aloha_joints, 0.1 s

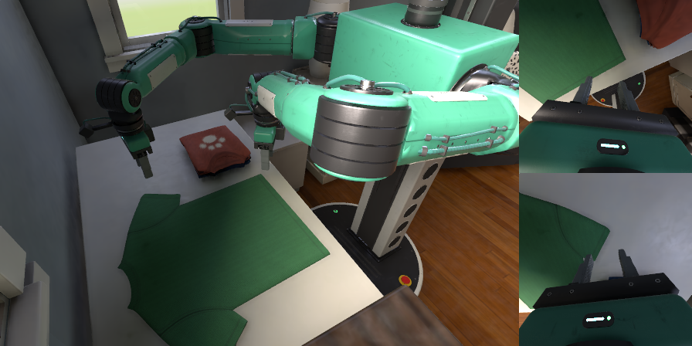R joints 89 38 -91 82 89 -88 39, 680 -239 107, 0 1 -100, 8 -100 -1, 49. L joints 104 1 -104 111 100 -73 66, 378 -105 108, -1 1 -100, -66 -75 0, 49. Torso joints 534. Base. Camera 711 434 628, -37 -64 -67, -87 50 0
[1.820, 0.017, -1.818, 1.937, 1.738, -1.269, 1.145, 0.45, 1.554, 0.668, -1.583, 1.438, 1.562, -1.541, 0.686, 0.45, 0.534, 0.000, 0.000, 0.000]

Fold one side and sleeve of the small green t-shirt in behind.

[1.782, -0.027, -1.845, 1.891, 1.697, -1.241, 1.134, 0.40, 1.529, 0.639, -1.598, 1.390, 1.550, -1.509, 0.625, 0.40, 0.535, 0.000, 0.000, 0.000]
